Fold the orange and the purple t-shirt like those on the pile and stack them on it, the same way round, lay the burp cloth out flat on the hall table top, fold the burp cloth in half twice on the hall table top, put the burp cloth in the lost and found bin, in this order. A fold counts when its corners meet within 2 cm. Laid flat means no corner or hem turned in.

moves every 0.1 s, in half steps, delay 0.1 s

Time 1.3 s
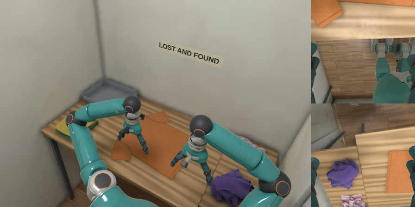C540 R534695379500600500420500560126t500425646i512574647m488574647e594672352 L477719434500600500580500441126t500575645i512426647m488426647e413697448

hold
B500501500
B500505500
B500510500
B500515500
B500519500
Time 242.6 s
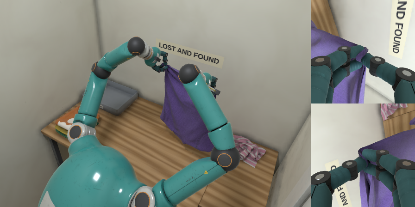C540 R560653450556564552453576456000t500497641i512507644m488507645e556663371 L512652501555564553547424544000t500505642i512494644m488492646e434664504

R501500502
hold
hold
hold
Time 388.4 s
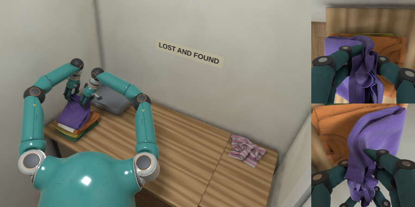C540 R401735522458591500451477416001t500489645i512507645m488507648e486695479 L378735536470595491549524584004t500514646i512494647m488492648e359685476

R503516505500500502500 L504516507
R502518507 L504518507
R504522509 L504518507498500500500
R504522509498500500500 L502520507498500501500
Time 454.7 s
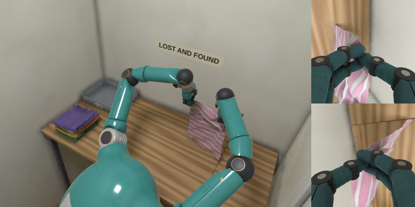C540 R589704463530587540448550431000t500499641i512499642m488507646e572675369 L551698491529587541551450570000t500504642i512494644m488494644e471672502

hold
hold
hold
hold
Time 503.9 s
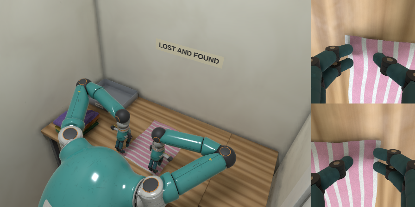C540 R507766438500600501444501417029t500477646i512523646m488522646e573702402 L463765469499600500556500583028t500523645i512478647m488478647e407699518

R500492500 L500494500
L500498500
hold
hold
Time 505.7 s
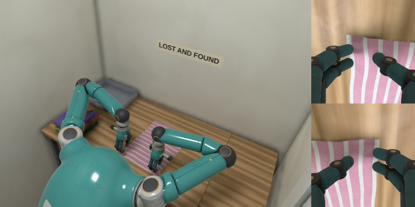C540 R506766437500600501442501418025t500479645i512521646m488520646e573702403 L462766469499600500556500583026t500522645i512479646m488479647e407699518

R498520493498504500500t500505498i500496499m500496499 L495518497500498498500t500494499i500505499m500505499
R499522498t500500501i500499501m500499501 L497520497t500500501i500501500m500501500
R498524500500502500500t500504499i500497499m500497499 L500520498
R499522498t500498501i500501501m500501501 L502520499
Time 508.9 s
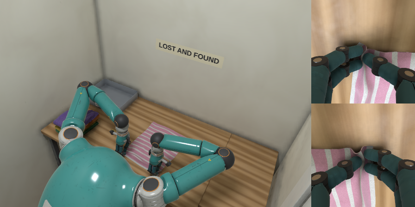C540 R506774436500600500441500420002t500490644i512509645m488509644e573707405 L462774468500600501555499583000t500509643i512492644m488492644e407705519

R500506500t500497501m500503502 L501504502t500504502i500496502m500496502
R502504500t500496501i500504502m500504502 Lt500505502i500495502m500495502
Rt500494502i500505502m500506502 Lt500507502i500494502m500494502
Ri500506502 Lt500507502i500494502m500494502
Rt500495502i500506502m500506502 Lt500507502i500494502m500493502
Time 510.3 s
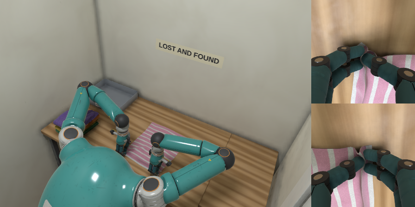C540 R506774437500600500441500420000t500493643i512508644m488507644e573707404 L462774469500600501555499583000t500507642i512494644m488493644e408705519

R500504500t500507497i500495499m500495499 Lt500496498i500503499m500504499
Rt500505498i500496499m500496499 Lt500497500i500502500m500503500
Rt500503499i500498500m500498500 L500506502t500499500i500501500m500501500
Rt500501500i500499500m500499500 Lt500500501i500500501m500500501
Rt500506498i500496499m500496499 Lt500496498i500503499m500504499
Rt500510496i500493498m500493498 L500504502t500493497i500505498m500506498
R501504502t500517491i500487495m500487495 L501504502t500486493i500511495m500512495
Rt500523485i500481491m500481491 Lt500478486i500518491m500518491
Rt500524484i500481490 L501506502t500477486i500518491m500519491
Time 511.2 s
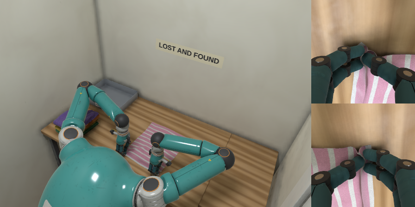C540 R506774437500600500441500420000t500494643i512507645m488507644e573707404 L462774469500600500555500583000t500506643i512494644m488494644e407705519

Rt500524485m500481491 Li500518491
R502506500 L500504502
Ri500482491 Lt500478486
R502504500
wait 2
R503502503 L501502502
R505498503 L503498503498500501500
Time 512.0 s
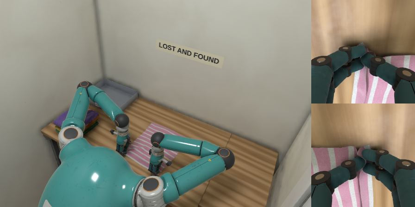C540 R506774437500600500441500420000t500495643i512506644m488506644e573707404 L462774469500600500555500583000t500505642i512496644m488495644e407705519

R507494506498500500500 L505494505
R506488508498500501500 L506488508498500501500m500519490
R508484510498500501500i500482491m500482490 L508484508498500501500
R510482511498500501500 L508484510498502501500
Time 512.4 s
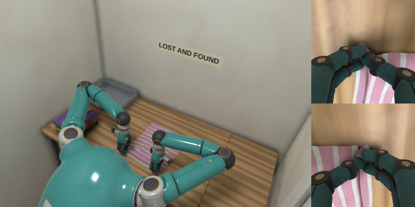C540 R508772439500600499440499420000t500495643i512506644m488506644e573706403 L464771470499600498555502583000t500505642i512496644m488495644e407704519

R510482511498498501500 L507482512497502503500
R510482511498498501500 L507482512
R508484508498500501500 L505484512498500501500
R508486508498500501500 L504484509498500501500
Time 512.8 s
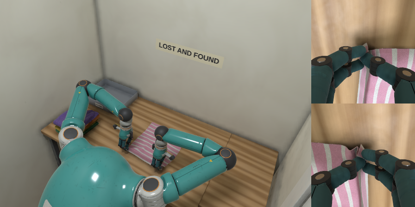C540 R510768441498600497441496419000t500495643i512506644m488506644e573705402 L465768473497600496556504583000t500505642i512496644m488495644e406703519

R506490508 L504488507498502501500
R505492505 L505492505
hold
hold
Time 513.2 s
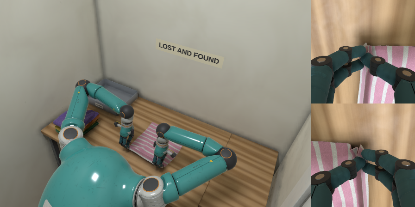C540 R511766442498600496441496419000t500495643i512506644m488506644e573704402 L466766474497600495557506582000t500505642i512496644m488495644e406702519

hold
L500500500
R501498502498500501500 L501498502
R505492505 L505492505
R508484510 L510486511498498501500
R510478517498500501500 L513480515495498503500
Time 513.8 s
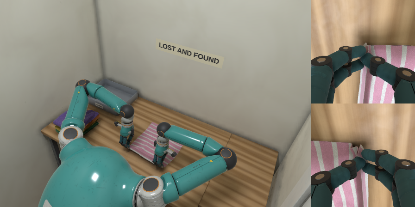C540 R511765442497600495441494419000t500495643i512506644m488506644e573704402 L466765474497600495557506582000t500505642i512496644m488495644e406702519

R513474522495500503500 L516474520
R518470527495500503500 L519470525497500503500
R520468529497498503500 L518470527495500503500
R522468530497498503500 L520470529495500503500
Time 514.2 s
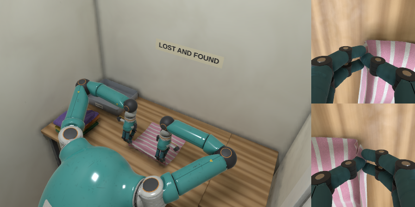C540 R515759448495600492442491419000t500495643i512506644m488505644e573702402 L470758479494600492556510583000t500505642i512496644m488495644e406700518

R524468530495500503500e495486505 L519470531495500503500
R522470530496500501500e494486507 L520470529495500503500
R522470530496500501500e490490514 L520470529495500503500
R522470530495500503500e490490514 L520470529497500503500
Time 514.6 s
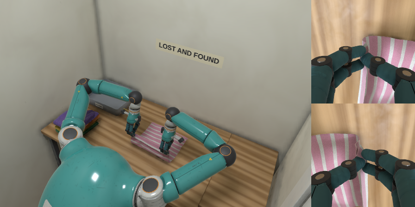C540 R520752454493599489442487419000t500495643i512506644m488505644e571700404 L475752486492599488555515582000t500505642i512496644m488495644e409699518

R523468532495500503500 L522470530497498503500
R524470530495500503500 L524470528495498503500
R525476533495500503500 L524474530495500503500
R527484535495500503500 L523480532495500503500
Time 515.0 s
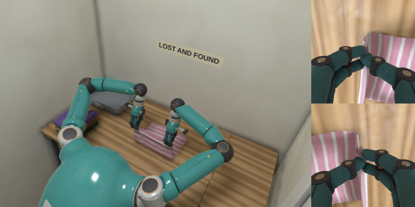C540 R525745461490598485443482420000t500495643i512506644m488505644e569698408 L480745492490598484554519582000t500505642i512496644m488495644e413697517

R526494537495500503500 L523492534495500503500e526496496
R527504535495500503500 L525506535495500505500
R525516535495500503500 L523516532495500503500
R523524534495500503500 L523526532495500503500
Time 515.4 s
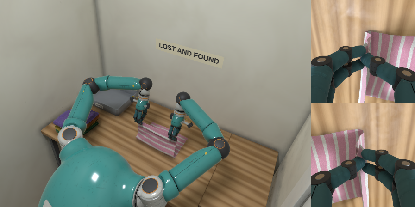C540 R531744469487597481443477421000t500495643i512505644m488505644e567700413 L485744500487597480554524581000t500505642i512496644m488495644e419698517

R521528532495500503500 L521530532497498503500
R522532530e489510522 L520532529497498503500
R522534530498500501500 L518532529496500501500
R522532528495500503500 L518534529496500501500
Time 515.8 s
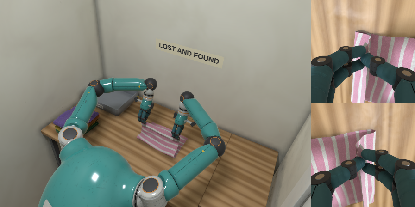C540 R535751476485596478444473421000t500495643i512505644m488505644e564704418 L490751506484596477553528580000t500505642i512496644m488495644e424703517

R524534528495500503500 L520534529497500503500
R524534528498500501500 L522532528497500503500
R524532528498500501500 L522532528498500501500
R520530527498498501500 L522534528498500501500
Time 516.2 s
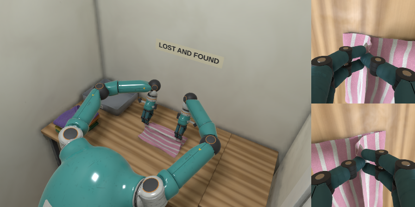C540 R540758482483595475445469422000t500495643i512505644m488505644e561709424 L494758512482595473552532579000t500505642i512496644m488495644e431707515

R518532527498498501500 L520532527498500501500
R520536527496500501500 L519532525498498501500
R519534525498500501500 L517532525498498501500
R515530522498500501500 L515530522498500501500
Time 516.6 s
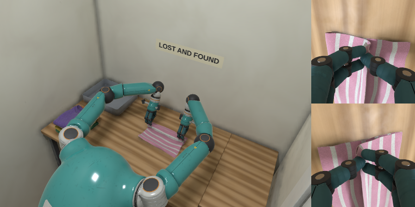C540 R545765488482594472446466423000t500495643i512505644m488505644e555713431 L498765518481594471551535579000t500505642i512496644m488495644e438712513

R512524517 L510524517498500501500
R509518513 L507518512
R506512508500500500500 L504512507
hold
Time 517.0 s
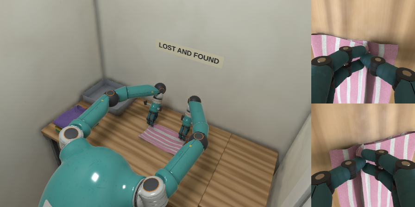C540 R547770491481594471446465423000t500495643i512505644m488505644e551716435 L501770521480593469550536578000t500505642i512496644m488495644e442715511

hold
hold
hold
hold
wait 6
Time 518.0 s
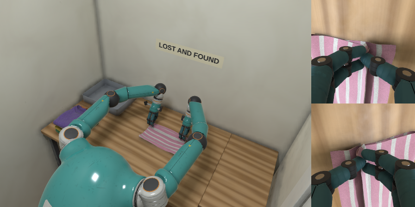C540 R547770491481594471446465423000t500495643i512505644m488505644e551716435 L501770522480593470550536578000t500505642i512496644m488495644e442715511

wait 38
R497496497 L497494497
R492490492 L494488490
R487482485502500499500 L490482483502500499500
R484478480505500497500e530476468 L482478479505500497500
R481472477505500495500e530476468 L479472474505500495500
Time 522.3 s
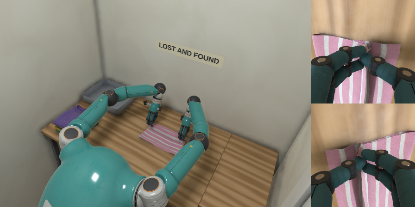C540 R545768489481594472446466423000t500495643i512505644m488505644e556713430 L499768519481594471551535579000t500505642i512496644m488495644e437712514

R479468474505500497500e528478468 L476468472505500495500
R478468472505500497500 L473466469505500497500
R478464472505500497500 L477462468505500497500
R477468468505500497500 L477468466504500499500
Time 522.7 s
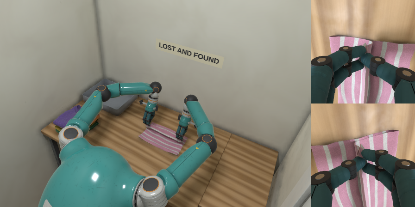C540 R541761484485596476445472421000t500495643i512505644m488505644e561709423 L494760513484596476552529580000t500505642i512496644m488495644e428707517

R477466468505500497500 L479468468502500499500
R478464470504500499500 L480468471503500497500
R478464470502500499500 L480466473505500497500
R479466468502500499500 L480466473
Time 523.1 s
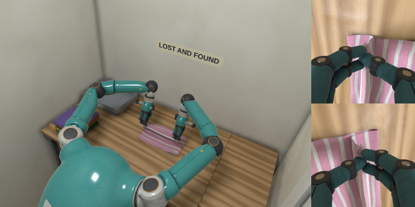C540 R536753477487597480444476421000t500495643i512505644m488505644e565704417 L489753506486597479552525581000t500505642i512496644m488495644e421703517

R479470468503500497500e510476476 L478466470502500499500
R479470468505500497500 L478466470505500497500e474474498
R476468470505500497500 L478468472505500497500e478474497
R480472473 L479474474503500497500e480480497
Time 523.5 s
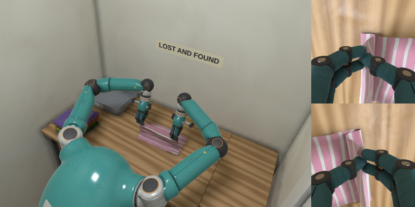C540 R531747470489598483444480420000t500495643i512505644m488505644e567699412 L484746500488598483553521582000t500505642i512496644m488495644e416697517

R484478473502500499500 L479480474502500499500
R487484478502500499500 L484484480502500499500
R491488487 L489488487
R495494495
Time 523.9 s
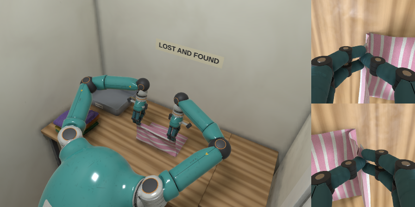C540 R527742465491599486443483419000t500495643i512505644m488505644e568697409 L481741495490598485553518583000t500505642i512496644m488495644e412695517

hold
L500500500
hold
hold
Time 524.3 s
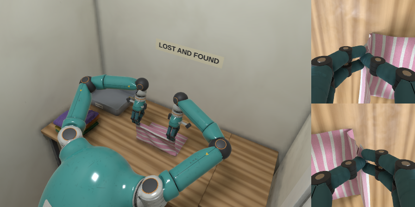C540 R527741465491598485443483420000t500495643i512505644m488505644e568697409 L480741494490598485553518583000t500505642i512496644m488495644e412695517

hold
R503504503 L501504502
R506508508 L505508505
R509514514498500501500 L507514512498500501500
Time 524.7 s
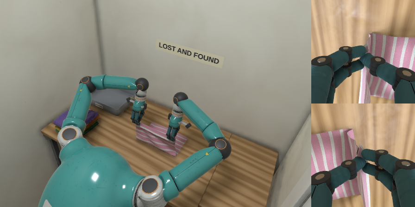C540 R527742465491598485443483420000t500495643i512505644m488505644e568698410 L480742495490598485553518583000t500505642i512496644m488495644e413695517

R512518517 L510518517497500503500
R516522520495500503500 L514520520495500503500
R518524521 L515522522495500503500
R517524523497500503500 L515526522
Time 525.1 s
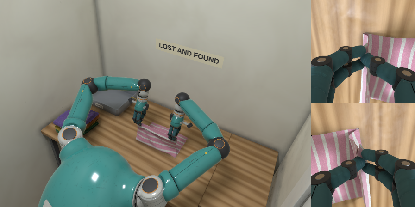C540 R530746469489598482444479420000t500495643i512505644m488505644e567701413 L483745498488598482553522582000t500505642i512496644m488495644e416698517

R517524523497500503500 L516528520498500501500
R518526521496500501500 L516528520495500503500
R516528520496500501500 L513528522
R516528520498500501500 L513528524498500501500
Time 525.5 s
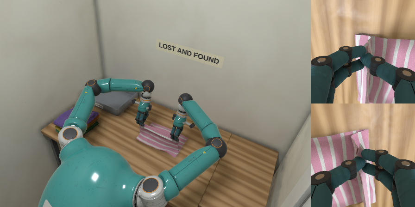C540 R534752474487597480444476421000t500495643i512505644m488505644e566705416 L487752503486597479552526581000t500505642i512496644m488495644e420702517

R518526519498500501500e492510515 L515526522498500501500
R518526521498500501500e492506517 L515526522498500501500
R515526522498500501500 L513528522498500501500
R515528522497500503500 L513530522497500503500
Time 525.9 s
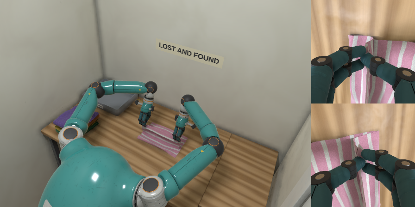C540 R537758478485596477445473421000t500495643i512505644m488505644e564707420 L490758507485596477552528581000t500505642i512496644m488495644e424706517

R518528521497500503500 L517530523495500503500
R520530521496500501500 L517528523
R518528521496500501500 L515524522498500501500
R518524521498500501500 L513522524497500503500
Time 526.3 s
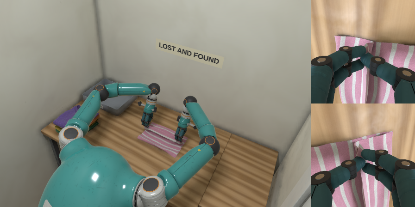C540 R541764483483595474445469422000t500495643i512505644m488505644e560711425 L494764512483595474552531580000t500505642i512496644m488495644e430710516

R519524523497500503500 L513524524495500503500
R517520523495500503500 L513522522495500503500
R514516518496500501500 L511518521
R511510513 L509512514500500502500
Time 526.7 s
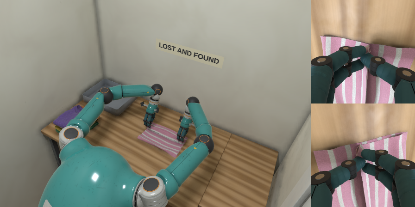C540 R544769488481594471446465423000t500495643i512505644m488505644e555715431 L497769517481593470551536578000t500505642i512496644m488495644e436713514

R508508510498500500500 L506508510500500502500
hold
hold
hold
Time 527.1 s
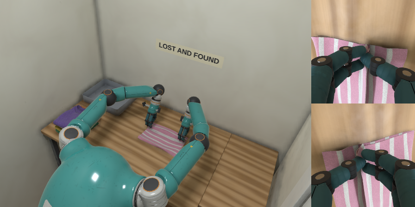C540 R546770490481593470446464424000t500495643i512505644m488505644e553716433 L498770519480593470551536578000t500505642i512496644m488495644e438714514

L500498500
hold
hold
R502498500
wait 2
R500500502502500499500 L502500500502500499500
R501502504505500497500m500482491 L505500503505500497500
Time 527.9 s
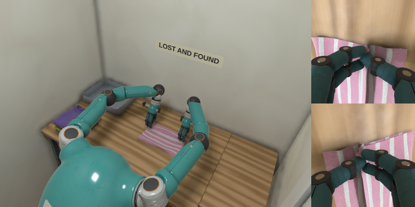C540 R546770490481594471446465423000t500495643i512505644m488505644e553715433 L498770519480593470551536578000t500505642i512496644m488495644e438714514

R502502507507500496500t500514491i500490495m500490495 L507500506507500496500t500486492i500509495m500510495
R504502509510500494500t500496499i500505500m500505500 L508500508510500494500t500504500i500493500m500494500
R505502512512500493500t500483502i500516502m500516502 L510500511513500491500t500517503i500482502m500483502
R509502513514500491500t500481503i500518502m500518502 L511500513515500489500t500520503i500481502m500482502
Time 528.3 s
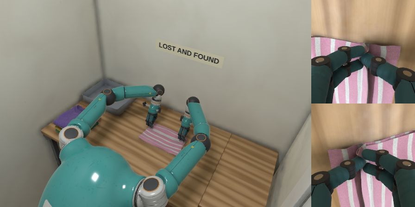C540 R547771492485596476445472422000t500492642i512508644m488508644e554715431 L500771520484596476552529580000t500507642i512493644m488492644e437714514

R511502515515500489500i500514502m500514502 L511502515514500491500t500515503i500486502
R511502515515500489500t500494501i500506501m500506501 L511504515514500491500t500506501i500494501m500494501
R510502517514500491500e509486488 L511502515514500491500t500501500m500499500
R512500517514500491500e509490490 L512500517514500491500i500500501
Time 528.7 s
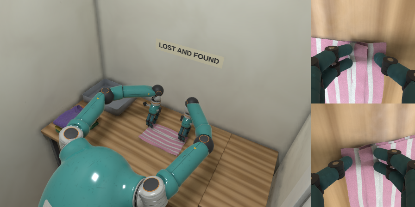C540 R549772496493599488443486419031t500475645i512523647m488523647e558713428 L503771524492599488554515583031t500524646i512476646m488477647e434712515

R514500518514500491500e508494494 L514502520513500491500i500501500
R516502518512500495500 L513504522510500492500i500501500
R516500520510500494500 L513500522510500494500
R513500522508500494500 L514500520508500494500
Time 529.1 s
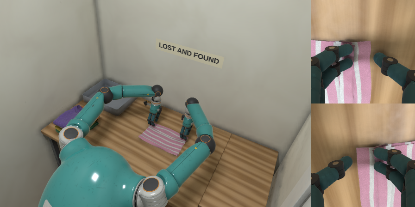C540 R553772500498600497442497418031t500475645i512523647m488523647e558712427 L506771529497600496554505584030t500524645i512477647m488477646e434711515

R513500522508498494500 L516500520508500494500
R511496521508500494500 L516498520509500496500
R509490514507500496500 L513490515509500496500
R506484508507500496500 L508484510507500496500
